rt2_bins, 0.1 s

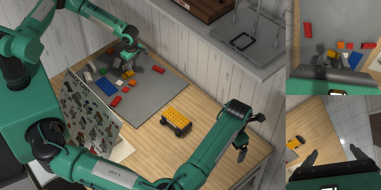R 655 -412 321, 0 0 -100, 0 -100 0, 110. L 576 309 111, 0 -1 -100, -93 -38 0, 42. Base. Camera 116 -1002 1580, 22 59 -78, 90 -42 -6

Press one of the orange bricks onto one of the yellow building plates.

0 128 128 128 128 128 128 0 125 146 128 128 128 128 157 128 128 128
